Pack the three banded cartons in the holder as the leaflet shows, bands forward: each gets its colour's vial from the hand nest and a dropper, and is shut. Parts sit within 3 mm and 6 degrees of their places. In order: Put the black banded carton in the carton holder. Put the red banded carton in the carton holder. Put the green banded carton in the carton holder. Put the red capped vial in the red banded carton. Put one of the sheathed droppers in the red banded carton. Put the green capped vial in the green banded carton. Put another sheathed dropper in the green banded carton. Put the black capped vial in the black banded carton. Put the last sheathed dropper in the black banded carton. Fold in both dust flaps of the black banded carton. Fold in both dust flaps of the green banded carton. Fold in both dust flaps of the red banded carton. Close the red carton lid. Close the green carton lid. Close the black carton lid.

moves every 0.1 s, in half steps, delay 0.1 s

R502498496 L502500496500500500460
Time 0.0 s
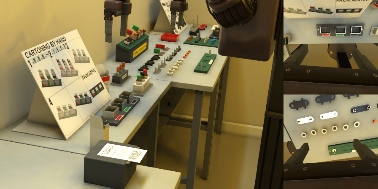C518 R545592820500600500536500593110e605496778 L481572640500600500536500593110e523489579

L500508482500502502460
L500520462502502504460
L497532438504504508500
R502496496 L495544416504506510460e527532432
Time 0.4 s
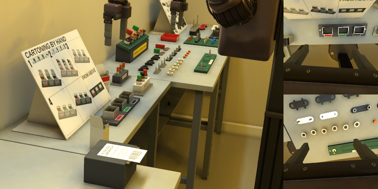C518 R545593820500600500536500593110e605496778 L480576635498600501537500593099e524490575

L495550406504506512460e535536428
L495550408506506512460e537552424
L495550410504508512460e541556430
L493550408504506512466e547564434
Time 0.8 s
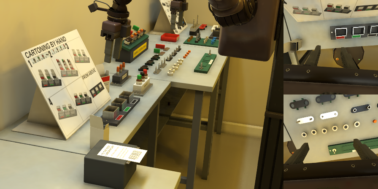C518 R545592819500600500536500593110e605496778 L479587615490599506542499591041e532500558

L495544416504506510500e544576440
L497538430502506508500e540558456
L500534440502504508500e542512478
L499534436502504508500e548474490
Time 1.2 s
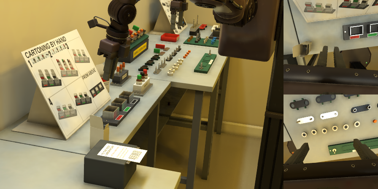C518 R545592819500600500536500593110e605496778 L477597599483598510546499589014e542516544

L499540422502506508500e550462496
L499546418504506510500
L499544422506504510500
L497534434504504508500
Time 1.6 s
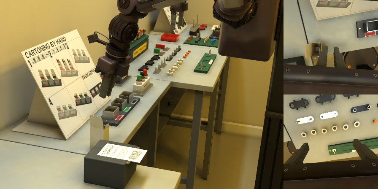C518 R545592820500600500536500593110e605496778 L477606583477596514550500587014e553509543

L500524454502502506500
L500514474
L502504490500500502500
hold
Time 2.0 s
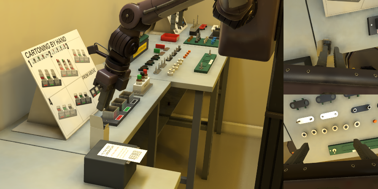C518 R545592819500600500536500593110e605496778 L476611574474595516551500586014e557507543

L504498500500500500500
hold
L502510500
L502534500500496500500
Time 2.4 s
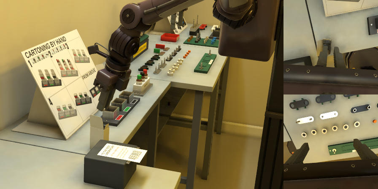C518 R545592819500600500536500593110e605496778 L476611574473595516551500586014e557507543

L502554500500492500500
L502562502
L502558502500498500500
L502542500
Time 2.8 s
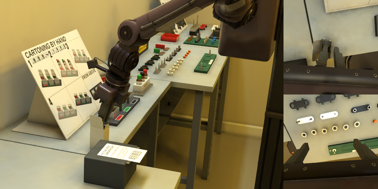C518 R545592819500600500536500593110e605496778 L476623575473595515548500588014e553512541

L504522500
L504506498
hold
L502498500
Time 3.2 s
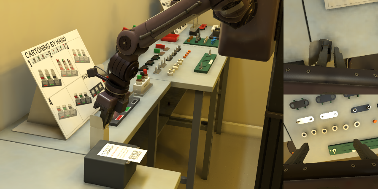C518 R545592819500600500536500593110e605496778 L476628574473595515548500588014e551516541

L502500500500500500485
L500500500
hold
hold
hold
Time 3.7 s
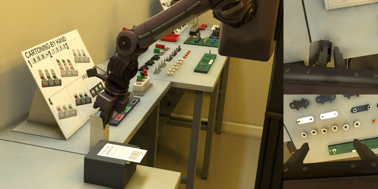C518 R545592819500600500536500593110e605496778 L476628574473595515548500588009e550516541

hold
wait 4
L504498500
hold
hold
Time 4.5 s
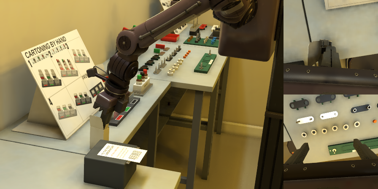C518 R545592819500600500536500593110e605496778 L476628575473595515548500588000e551516541

L504470504500502500500
L506442516500506500500
L512444550500518500500
L517460588500532500500
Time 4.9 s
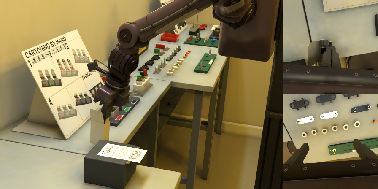C518 R545592819500600500536500593110e605496778 L477622576474595515550500587000e553513541

L519474608500540500500
L521484610500542500500
L521488610500542500500
L521490612500542500500
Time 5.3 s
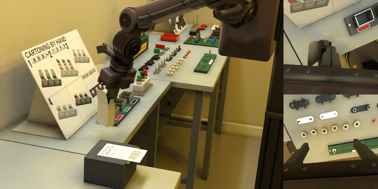C518 R545592819500600500536500593110e605496778 L480615598479595522572500569000e549518541

L523492606500540498500
L523492602500540498500e434656533
L521494598500538500500e430626553
L519496598500536502500e428578561
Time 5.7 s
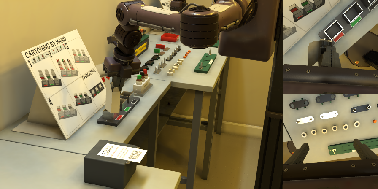C518 R545592819500600500536500593110e605496778 L485613622487595527590499543000e537545544

L521498598500536500500e426536563
L521498600500540500500e423512571
L521498604500540500500e423502579
L521500606500540500500e427500587
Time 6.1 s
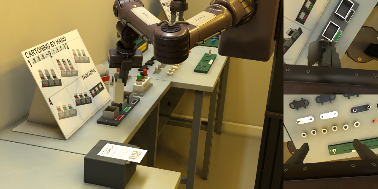C518 R545592819500600500536500593110e605496778 L489613645495595530599500515000e521555558

L521502604500540500500e433488589
L521504596502538500500e443476584
L517502578502530500500e457472572
L512500552500520500500e470474554
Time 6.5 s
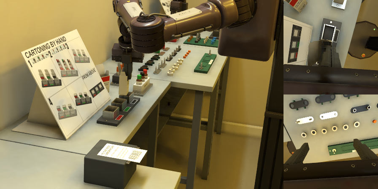C518 R545592820500600500536500593110e605496778 L493614668505595530599500484000e506553576

L508500528502512500500e484480530
hold
L502498498
hold
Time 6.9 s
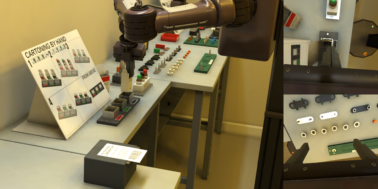C518 R545592820500600500536500593110e605496778 L494614676508595529597500474000e502548583

hold
hold
L502512498e498496504
L504526498e498492502
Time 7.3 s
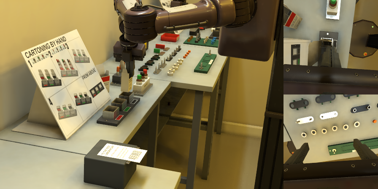C518 R545592820500600500536500593110e605496778 L494614676508595529597500474000e502549583

L502530496500500502500e498500506
L502532496e500510504
L502530498
L502524498500500500515
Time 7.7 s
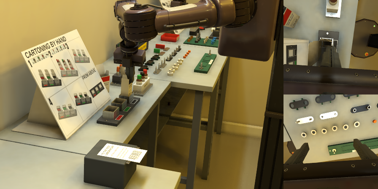C518 R545592820500600500536500593110e605496778 L495621676508595529597500474000e502549583

L502512498
L502504498
hold
hold
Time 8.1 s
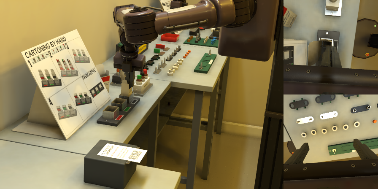C518 R545592820500600500536500593110e605496778 L495625676508595529597500474008e502550584

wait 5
L500498496
hold
hold
hold
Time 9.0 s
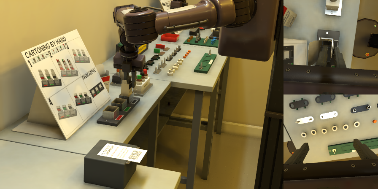C518 R545592820500600500536500593110e605496778 L495624676508595529597500474015e502550583

L502472496
L500444494e496468498
L498424480e496436490
L496420460498498500500e506420472
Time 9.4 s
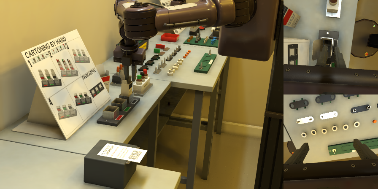C518 R545592820500600500536500593110e605496778 L494616675508595529597500474015e502547583

L489442430494496500500e520424456
L485468406492494500500e531450438
L483478394494492502500e543470434
L481480394494492502500e545480438
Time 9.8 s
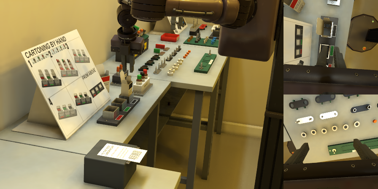C518 R545592820500600500536500593110e605497778 L491605659506597525598500478015e507532572

L481482394492494500500e546482444
L483482396490494500500e546480450
L485484406492494502500e544486458
L487486418494494500500e536494468
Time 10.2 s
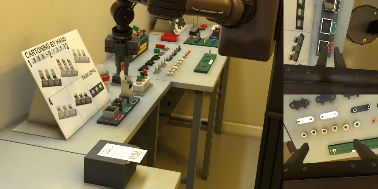C518 R545592819500600500536500593110e605496778 L487601636503598520599500483015e518527558

L491490438494496500500e524494480
L496494462
L498496482
hold
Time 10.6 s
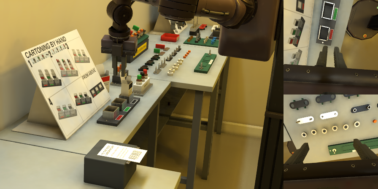C518 R545592819500600500536500593110e605496778 L485599624503598518599500486015e525527552

hold
hold
hold
hold
B502503501
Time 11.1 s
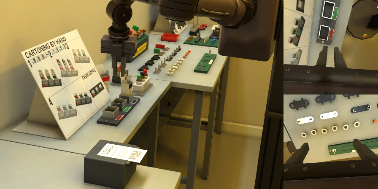C518 R545592819500600500536500593110e605496778 L485599624503598517599500486015e525527552

L502498498500498500500 B507513505
B515527511
B521539516
L490508486 B525545519
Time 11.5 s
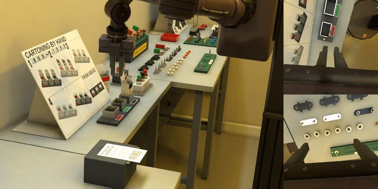C518 R539593816499600499534501594110e598496774 L482598619502599517599500488015e522527546

B526548520
B525545518
B521537515
B515526511
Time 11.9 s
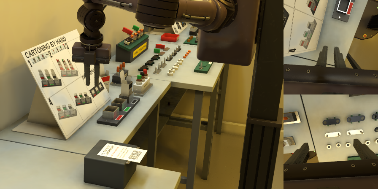C518 R509592793501600500528500596110e573496757 L464600594502598518600499494015e511527526

B507513505
hold
hold
hold
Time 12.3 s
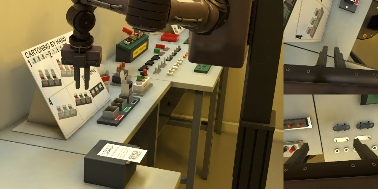C518 R501592787500600500527500596110e565496752 L461599587501598518600500496015e507527518

hold
L495504494500500500500
hold
hold
